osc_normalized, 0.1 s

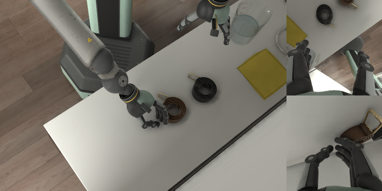R 603 300 34, 18 65 -74, -80 53 27, 3, tips 0 -11 145, 23 10 146, 0 10 147, -23 10 146. L 355 393 224, 0 0 -100, 0 -100 0, 126, tips 0 76 145, 23 -74 147, 0 -74 147, -23 -74 147. Camera 966 226 1070, -40 1 -92, -13 99 7

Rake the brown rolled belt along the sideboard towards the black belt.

[-0.036, 0.057, 0.002, 0.000, 0.000, 0.000, 0.95, 0.000, 0.000, 0.000, 0.000, 0.000, 0.000, 0.000, 0.000, 0.000, 0.000, 0.000, 0.000, 0.000, 0.000, 0.000, 0.000, 0.000, 0.000, -1.00, 0.000, 0.000, 0.000, 0.000, 0.000, 0.000, 0.000, 0.000, 0.000, 0.000, 0.000, 0.000]
